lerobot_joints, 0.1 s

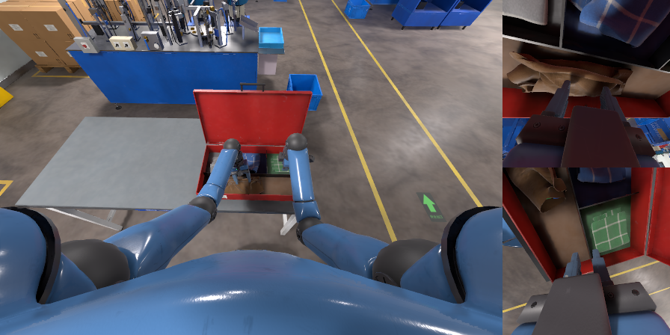R joints -6 15 99 -1 -105 -80, 552 -171 962, 17 0 -98, 98 -8 17, 25. L joints -15 27 62 15 -102 19, 520 44 866, -27 -19 -94, 8 -98 17, 59. Torso joints 759. Base. Head 0 58. Camera 99 0 1671, 53 0 -85, 0 -100 0
{"right_j1.pos": -5.9, "right_j2.pos": 15.3, "right_j3.pos": 99.4, "right_j4.pos": -1.0, "right_j5.pos": -104.7, "right_j6.pos": -79.8, "right_grip.pos": 27, "left_j1.pos": -14.5, "left_j2.pos": 27.3, "left_j3.pos": 61.9, "left_j4.pos": 14.8, "left_j5.pos": -101.5, "left_j6.pos": 19.2, "left_grip.pos": 62, "t1.pos": 759.2, "forward.pos": 0.0, "left.pos": 0.0, "turn_left.pos": 0.0, "pan.pos": -0.1, "tilt.pos": 58.0}

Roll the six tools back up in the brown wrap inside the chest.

{"right_j1.pos": -5.9, "right_j2.pos": 15.3, "right_j3.pos": 99.4, "right_j4.pos": -1.0, "right_j5.pos": -104.8, "right_j6.pos": -79.8, "right_grip.pos": 27, "left_j1.pos": -14.6, "left_j2.pos": 27.4, "left_j3.pos": 60.7, "left_j4.pos": 14.8, "left_j5.pos": -100.4, "left_j6.pos": 18.9, "left_grip.pos": 62, "t1.pos": 759.2, "forward.pos": 0.1, "left.pos": 0.0, "turn_left.pos": 0.0, "pan.pos": 0.0, "tilt.pos": 58.0}
